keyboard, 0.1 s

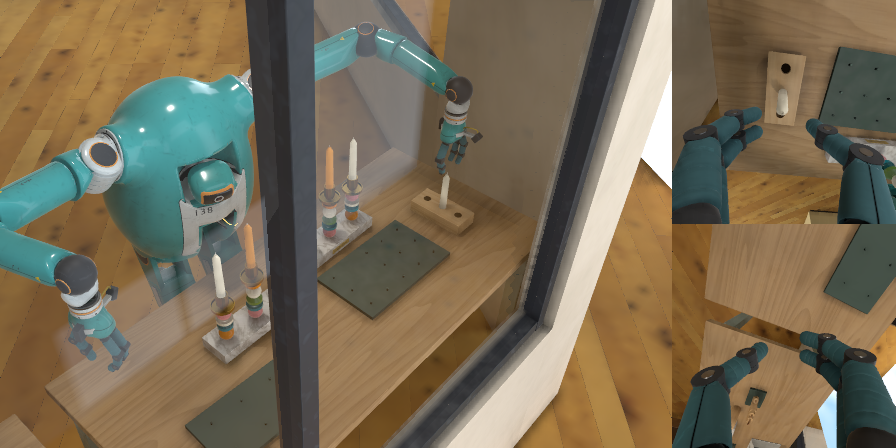R -452 1170 908, 0 100 0, 95 0 -31, 35, tips 0 -27 146, 12 25 146, -12 25 147. L 323 1231 1633, 0 100 0, -62 0 -79, 48, tips 0 33 146, 12 -32 146, -12 -32 146. Base. Camera 1432, 1 67 75, 100 -1 0

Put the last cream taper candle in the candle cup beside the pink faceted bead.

L> f2
